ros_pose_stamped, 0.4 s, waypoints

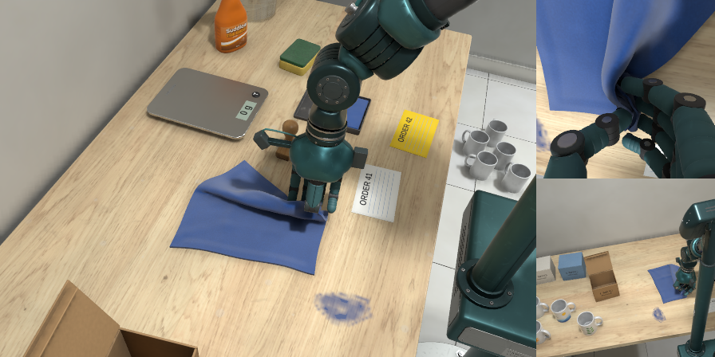R -39 478 844, -12 -1 -99, 98 18 -12, 3, tips 0 -3 140, 35 4 143, 12 17 147, -12 17 147, -35 3 142. Camera -575 388 1510, 63 20 -75, 35 -94 4
pose: {position: {x: -0.0390, y: 0.4776, z: 0.8439}, orientation: {x: -0.640, y: -0.766, z: 0.042, w: 0.046}}
gripper: {position: 0.0026}
thumb: {thumb_x: 0.0000, thumb_y: -0.0034, thumb_z: 0.1396}
index: {index_x: 0.0345, index_y: 0.0042, index_z: 0.1430}
middle: {middle_x: 0.0115, middle_y: 0.0172, middle_z: 0.1470}
ring: {ring_x: -0.0115, ring_y: 0.0174, ring_z: 0.1473}
little: {little_x: -0.0345, little_y: 0.0030, little_z: 0.1421}

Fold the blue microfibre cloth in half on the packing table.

pose: {position: {x: -0.0643, y: 0.4706, z: 0.8356}, orientation: {x: -0.648, y: -0.756, z: 0.063, w: 0.064}}
gripper: {position: 0.0000}
thumb: {thumb_x: 0.0000, thumb_y: 0.0085, thumb_z: 0.1337}
index: {index_x: 0.0345, index_y: 0.0039, index_z: 0.1420}
middle: {middle_x: 0.0115, middle_y: 0.0038, middle_z: 0.1425}
ring: {ring_x: -0.0115, ring_y: 0.0039, ring_z: 0.1428}
little: {little_x: -0.0345, little_y: 0.0045, little_z: 0.1431}
